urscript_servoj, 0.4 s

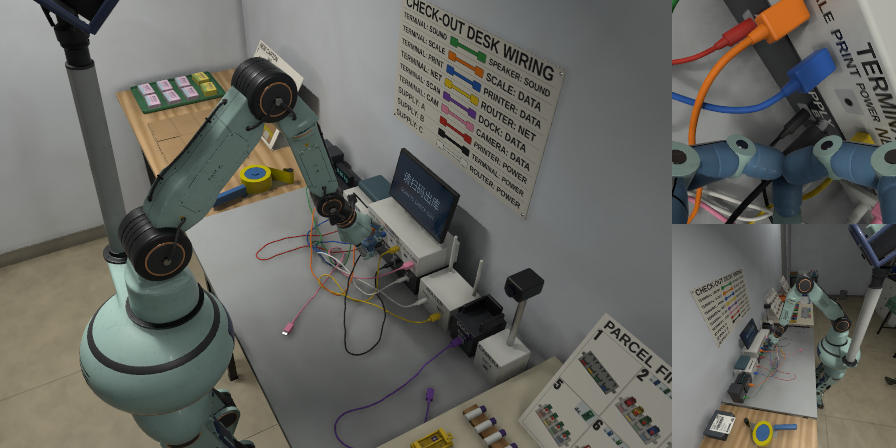R joints -6 36 122 17 -14 50, 538 37 99, 53 -1 -85, 40 -88 26, 1, tips 0 -8 133, 7 4 129, -8 7 134. Torso joints 322. Base. Camera -78 -919 1112, 36 68 -63, 88 -47 0
servoj([-0.0976, 0.6364, 2.1266, 0.2921, -0.2490, 0.8651])
rq_move(253)
set_thumb([0.000, -0.008, 0.133])
set_index([0.007, 0.004, 0.129])
set_middle([-0.008, 0.007, 0.134])
set_torso([0.322])
set_base([0.000, 0.000, 0.0000])

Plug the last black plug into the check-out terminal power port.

servoj([-0.1057, 0.6474, 2.0814, 0.4486, -0.2140, 0.7297])
rq_move(255)
set_thumb([0.000, -0.003, 0.128])
set_index([0.005, 0.003, 0.128])
set_middle([-0.001, 0.001, 0.127])
